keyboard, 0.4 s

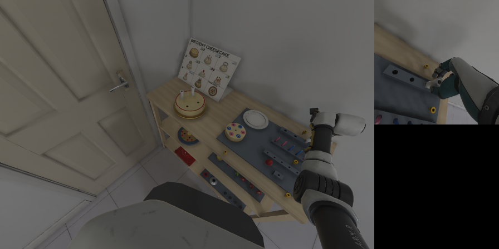R 640 595 371, 0 100 0, 77 0 64, 19, tips 15 30 124, 23 65 125, 7 62 126, -10 40 66, -21 39 60. Base. Camera 695, 0 80 59, 100 0 0

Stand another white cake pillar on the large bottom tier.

> r3 x3 thumb 0 -3 0 index 0 -5 0 middle 0 1 -1
